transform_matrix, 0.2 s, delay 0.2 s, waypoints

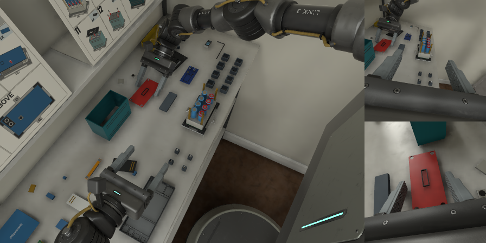R 642 -203 867, -4 79 -62, 100 6 0, 72. L 420 60 1037, 9 -97 -20, -100 -10 0, 82. Base. Camera 239 205 1585, 27 -43 -86, -83 -56 2
right matrix: -0.037 0.998 -0.044 0.642 0.616 0.057 0.786 -0.203 0.787 0.002 -0.617 0.867; gripper: 0.072
left matrix: 0.022 -0.995 0.094 0.420 -0.201 -0.097 -0.975 0.060 0.979 0.002 -0.202 1.037; gripper: 0.082
base: 0.000 0.000 0.000

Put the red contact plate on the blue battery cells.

right matrix: -0.035 0.998 -0.044 0.643 0.621 0.057 0.782 -0.203 0.783 0.000 -0.622 0.867; gripper: 0.048
left matrix: 0.021 -0.995 0.097 0.420 -0.191 -0.099 -0.977 0.060 0.981 0.002 -0.192 1.038
base: 0.000 0.000 0.001
